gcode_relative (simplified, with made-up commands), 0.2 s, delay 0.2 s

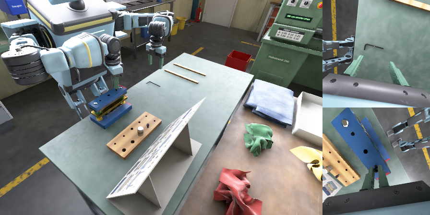R 371 -60 160, -1 -1 -100, -96 29 1, 12. L 373 252 152, 0 0 -100, 100 5 0, 70. Base. Camera 975 -494 660, -44 60 -67, 78 62 4

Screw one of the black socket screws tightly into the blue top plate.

T1 G91 G1 X0.1 Y0.0 Z-4.5 A0.0 B0.0 C0.0 S0.0
